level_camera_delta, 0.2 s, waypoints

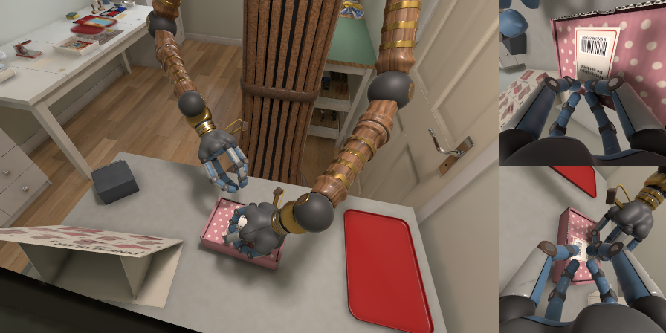R -18 594 446, 52 57 -64, -73 -11 -68, 27, tips 0 -23 179, 23 0 179, 0 23 179, -23 0 179. L -19 654 305, -59 79 18, 74 44 51, 19, tips 0 18 178, 19 0 179, 0 -20 179, -18 1 178. Base. Camera 751, 3 75 66, 100 -3 0

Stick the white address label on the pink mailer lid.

R501501499500500500500t500500500i500500500m499500501r500500500 L500510503501500500519t500519508i500500500m500500501r482500507 B500500500
